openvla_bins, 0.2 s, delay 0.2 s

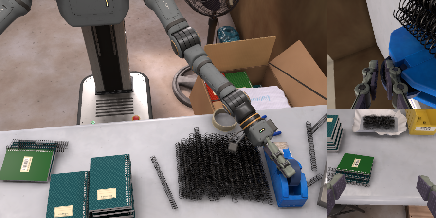R -541 -91 871, 8 100 2, -99 8 -6, 106. L 334 165 868, 53 80 -29, 9 29 95, 11. Camera 880, 0 -63 -78

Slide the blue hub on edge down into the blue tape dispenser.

128 128 128 128 128 128 255 124 128 128 128 128 128 26
